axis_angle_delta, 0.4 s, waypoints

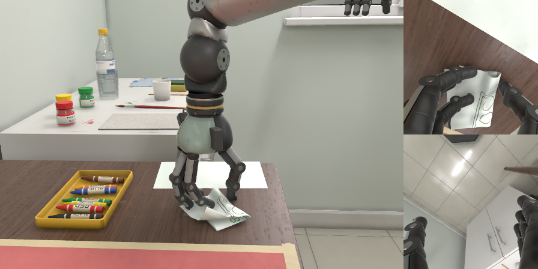R 557 51 1076, 0 0 -100, 0 100 0, 126, tips 0 -75 145, 23 74 147, 0 74 147, -23 74 147. L 502 658 777, 0 2 -100, -31 -95 -1, 61, tips 0 50 145, 23 -1 141, 0 -29 146, -23 0 142. Camera 13 1084 1088, 73 -62 -29, -65 -76 -1

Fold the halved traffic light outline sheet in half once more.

right position: 0.0 0.0 0.0; rotation: 0.72 -0.67 -0.17 0.1
left position: 0.0 0.0 -0.2; rotation: -0.44 0.86 -0.26 0.1; gripper: 4.3; thumb: 0.0 -0.8 0.0; index: 0.0 0.0 0.0; middle: 0.0 1.0 0.3; ring: 0.0 0.0 0.0
